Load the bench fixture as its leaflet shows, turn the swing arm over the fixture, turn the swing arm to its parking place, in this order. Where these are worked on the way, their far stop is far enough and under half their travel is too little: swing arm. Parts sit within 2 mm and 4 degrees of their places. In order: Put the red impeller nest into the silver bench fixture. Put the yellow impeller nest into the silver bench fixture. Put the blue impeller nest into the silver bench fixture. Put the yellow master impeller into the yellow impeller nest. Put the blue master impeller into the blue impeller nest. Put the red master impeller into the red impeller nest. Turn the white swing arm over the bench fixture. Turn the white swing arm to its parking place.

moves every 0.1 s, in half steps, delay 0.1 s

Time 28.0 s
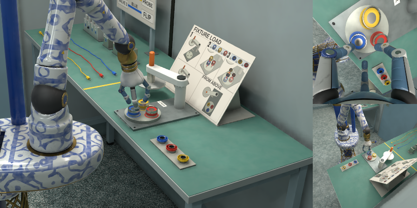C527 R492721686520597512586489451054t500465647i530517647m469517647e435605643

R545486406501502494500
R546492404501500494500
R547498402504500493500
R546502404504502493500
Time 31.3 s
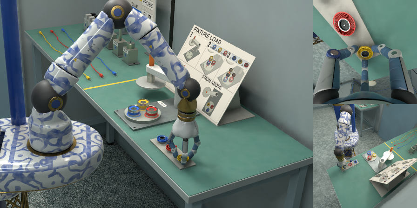C527 R533737619500600500586500449037t500474647i523513647m476514647e475622639

Rt500508497i490494496m510494496
Ri489494496
Rt500508497i488493495m511494496
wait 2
R500476500
R499450506i489493495
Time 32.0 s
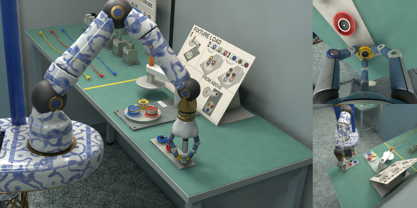C527 R533737619500600500586500449034t500475646i522513646m478513646e475622639

R489430526
R480428553
R469440579e437470523
R462458594e441478528
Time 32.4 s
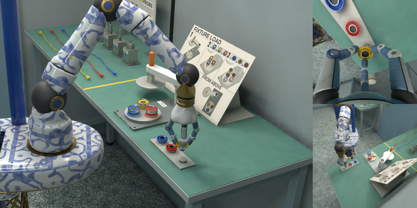C527 R531725625501600500586500449034t500475646i522513646m478513646e466615639

R460474602e447484526
R458482605e452490525
R457488607
R457492607
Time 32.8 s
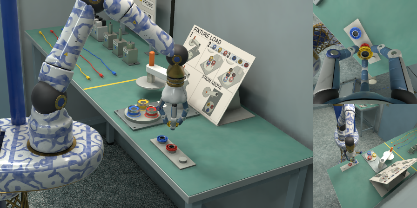C527 R522718646500600500586500449034t500475646i522513646m478513646e454612645

R458496605
R458496605
R457498607
R457498607
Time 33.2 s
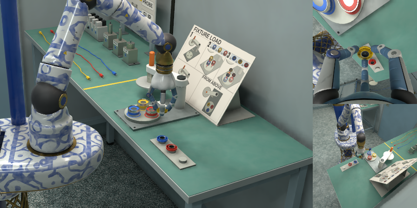C527 R514717668500600500586500448034t500475646i522513646m478513646e447612651

R458500605
R458504605
R458510605e478526548
R459518599
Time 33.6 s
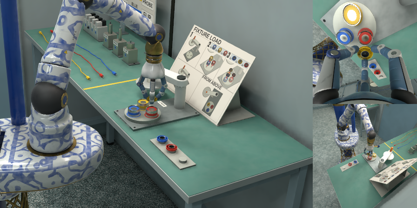C527 R505717691500600500586500448034t500475646i522513646m478513646e442615658

R467528578
R479536550
R492536525
R498532508
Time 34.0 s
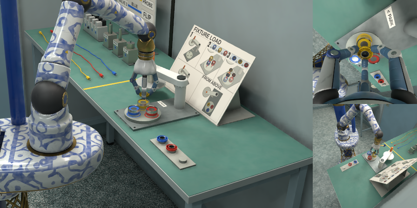C527 R498722708500600500586500448034t500475646i522512646m478513646e439621668

R500518500
hold
hold
hold
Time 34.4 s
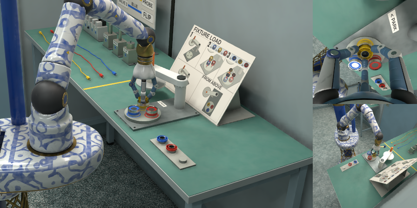C527 R498727709500600500586500449034t500475646i522512646m478513646e440623669

hold
R500502496
R501504494
R500504496
R501504498498500499500t500506498i491495496m508496497
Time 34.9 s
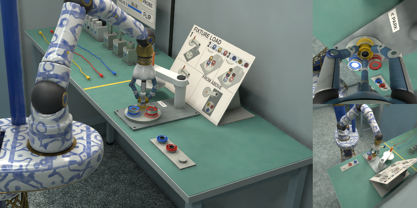C527 R498727708500600500586500449034t500475646i522512646m478513646e440623669

R500504500t500502499i497498499m503499499
Rt500499500i500501500m499500500
Rt500499500i501501501m499501500
Rt500498500i502501500m499501500
